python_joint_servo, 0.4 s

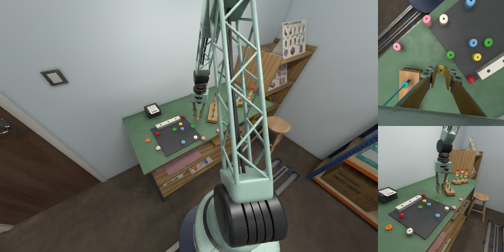R joints 26 42 113 0 24 19, 666 -313 88, 0 0 -100, 71 71 0, 26. Torso joints 155. Camera 48 167 785, 59 -37 -72, -54 -84 0
arm.servo_j([0.457, 0.735, 1.975, -0.003, 0.425, 0.333])
arm.gripper.move(0.026)
torso.move(0.155)

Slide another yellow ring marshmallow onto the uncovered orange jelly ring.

arm.servo_j([0.502, 0.662, 1.896, -0.002, 0.586, 0.287])
arm.gripper.move(0.021)
